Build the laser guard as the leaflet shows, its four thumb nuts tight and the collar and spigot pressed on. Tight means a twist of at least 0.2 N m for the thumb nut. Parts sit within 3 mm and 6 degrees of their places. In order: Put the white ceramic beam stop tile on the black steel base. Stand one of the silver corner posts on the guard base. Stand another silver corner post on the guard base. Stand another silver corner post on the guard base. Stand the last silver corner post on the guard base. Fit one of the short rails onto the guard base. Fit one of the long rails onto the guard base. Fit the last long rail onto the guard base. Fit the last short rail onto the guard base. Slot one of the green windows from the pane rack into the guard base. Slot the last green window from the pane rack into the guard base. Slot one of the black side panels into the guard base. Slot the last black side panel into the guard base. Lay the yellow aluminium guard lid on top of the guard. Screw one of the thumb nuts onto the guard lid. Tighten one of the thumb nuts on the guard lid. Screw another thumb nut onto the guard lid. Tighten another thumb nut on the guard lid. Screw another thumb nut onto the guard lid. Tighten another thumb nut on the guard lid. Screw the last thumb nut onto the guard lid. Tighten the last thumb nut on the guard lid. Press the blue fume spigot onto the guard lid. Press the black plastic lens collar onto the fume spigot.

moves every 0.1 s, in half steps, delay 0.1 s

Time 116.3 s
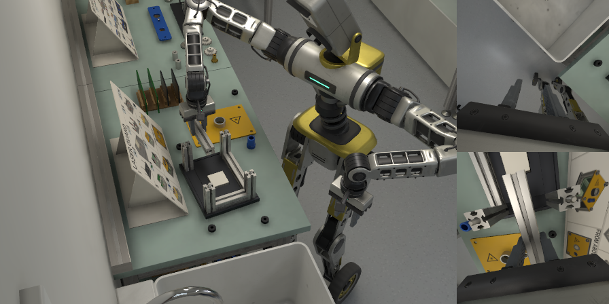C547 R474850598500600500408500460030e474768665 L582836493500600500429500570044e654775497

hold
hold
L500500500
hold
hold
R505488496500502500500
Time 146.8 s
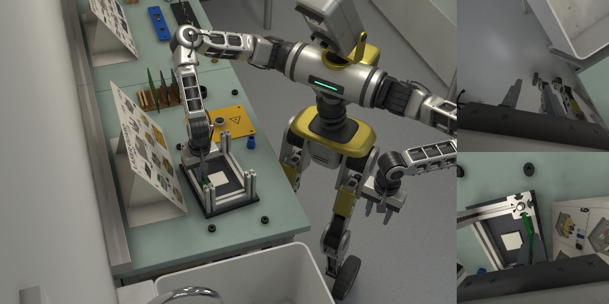C547 R477853548500600500408500461004e467766612 L604836494500600500417500556044e674775511

hold
R500502500500500500516
hold
R500500500
hold
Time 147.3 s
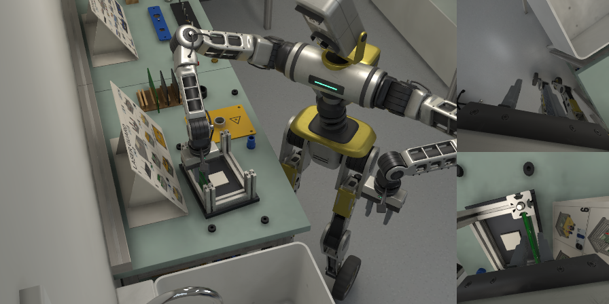C547 R477853548500600500408500461020e467766612 L604837494500600500417500556044e674775511

R500496500
R500484500
R500466500
R499442503
R496428510
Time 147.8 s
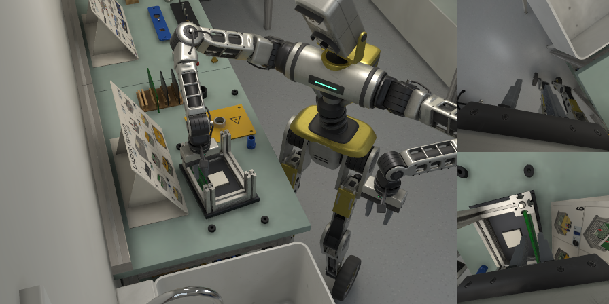C547 R477846549500600500408500461020e468763614 L604837494500600500417500556044e674775511

R486436534500502500500
R475452562e491498579
R464472588500502500500e487518602
R458486601500504500500e491532611
R458496605e497546616
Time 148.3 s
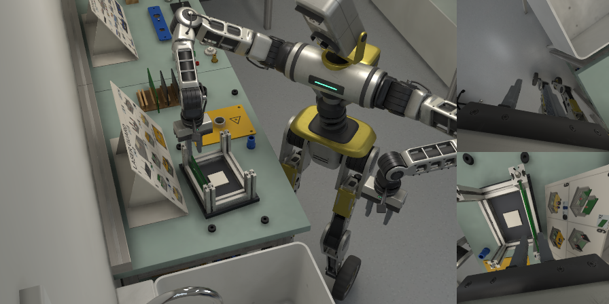C547 R471835563500600500407500463020e467762630 L604837494500600500417500556044e674775511

R458500605e503562611
R458502605503502501500
R456504606503504501500
R458506605
R458506605502504499500
